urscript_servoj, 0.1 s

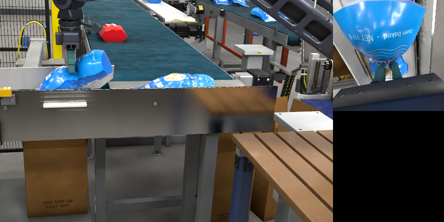R joints -78 53 -29 63 24 70 141, 542 748 89, 0 -1 -100, -100 -1 0, 16. Camera -868 770 452, 92 -22 -34, -22 -98 5
servoj([-1.3656, 0.9233, -0.4996, 1.0915, 0.4143, 1.2235, 2.4629])
rq_move(219)

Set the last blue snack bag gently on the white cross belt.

servoj([-1.3657, 0.9546, -0.4864, 1.1193, 0.4257, 1.1627, 2.4566])
rq_move(227)
